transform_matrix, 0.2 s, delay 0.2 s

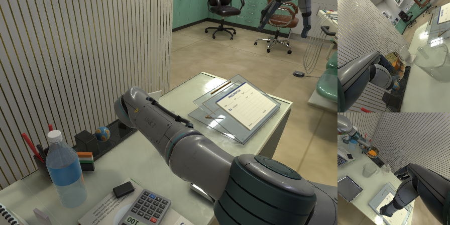R 474 0 1262, 0 0 -100, 90 44 0, 93, tips 15 -10 122, 21 103 119, 4 105 123, -13 105 119, -28 101 98. L 654 364 988, 33 -8 -94, -80 50 -32, 0, tips 18 -40 121, 21 -55 121, 8 -50 121, -13 -51 119, -26 -59 107. Camera 110 644 1433, 66 -49 -57, -57 -82 3
right matrix: -0.436 0.900 0.000 0.474 0.900 0.436 0.000 0.000 0.000 0.000 -1.000 1.262; gripper: 0.093; thumb: 0.015 -0.010 0.122; index: 0.021 0.103 0.119; middle: 0.004 0.105 0.123; ring: -0.013 0.105 0.119; little: -0.028 0.101 0.098
left matrix: -0.497 -0.804 0.326 0.654 -0.862 0.502 -0.078 0.364 -0.101 -0.320 -0.942 0.988; gripper: 0.000; thumb: 0.018 -0.040 0.121; index: 0.021 -0.055 0.121; middle: 0.008 -0.050 0.121; ring: -0.013 -0.051 0.119; little: -0.026 -0.059 0.107

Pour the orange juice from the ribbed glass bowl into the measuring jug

right matrix: -0.436 0.900 0.000 0.474 0.900 0.436 0.000 0.000 0.000 0.000 -1.000 1.263
left matrix: -0.641 -0.637 0.428 0.659 -0.710 0.704 -0.017 0.325 -0.291 -0.315 -0.904 0.994; thumb: 0.019 -0.078 0.095; index: 0.019 -0.033 0.111; middle: 0.005 -0.044 0.118; ring: -0.012 -0.046 0.117; little: -0.027 -0.059 0.107
